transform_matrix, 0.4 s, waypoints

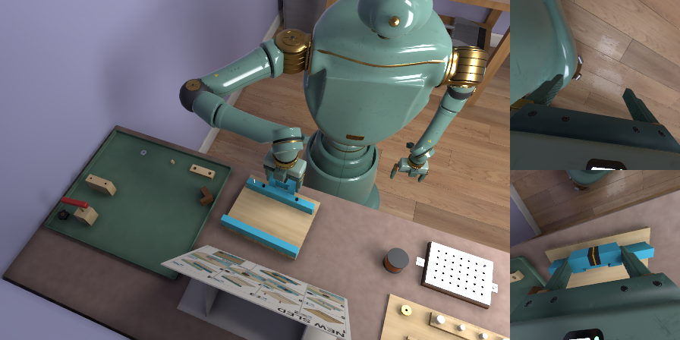R 408 -217 897, 0 0 -100, 29 96 0, 83. L 21 302 416, 0 0 -100, 0 100 0, 110. Base. Camera 975 -176 1871, -52 -12 -85, -17 99 -3
right matrix: -0.958 0.288 0.003 0.408 0.288 0.958 -0.002 -0.217 -0.004 -0.001 -1.000 0.897; gripper: 0.083
left matrix: -1.000 -0.001 -0.002 0.021 -0.001 1.000 0.000 0.302 0.002 0.000 -1.000 0.416; gripper: 0.110
base: 0.000 0.000 0.000

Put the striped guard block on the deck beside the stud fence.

right matrix: -0.958 0.287 0.004 0.408 0.287 0.958 -0.002 -0.217 -0.005 -0.001 -1.000 0.893; gripper: 0.073
left matrix: -1.000 -0.001 -0.001 0.021 -0.001 1.000 0.000 0.302 0.001 0.000 -1.000 0.416
